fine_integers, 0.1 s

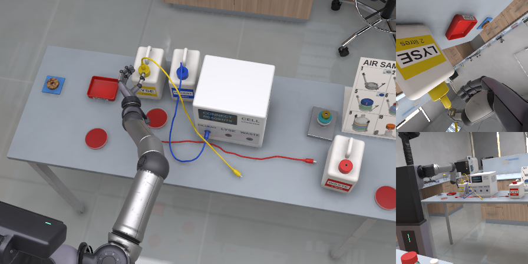R 759 -179 1041, 86 -51 5, 51 85 -12, 30, tips 13 18 104, 17 61 105, 3 61 105, -11 61 102. Base. Camera -174 -448 2538, 42 4 -91, -3 -100 -6
75902,-17931,104110,3152,15129,-5174,3020,1288,1805,10407,1721,6087,10549,324,6083,10522,-1072,6099,10228,0,0,0

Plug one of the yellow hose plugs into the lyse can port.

73192,-16332,104875,3147,15132,-5188,3011,1288,1780,10410,1768,6142,10536,329,6111,10521,-1077,6117,10232,-9,-2,-1
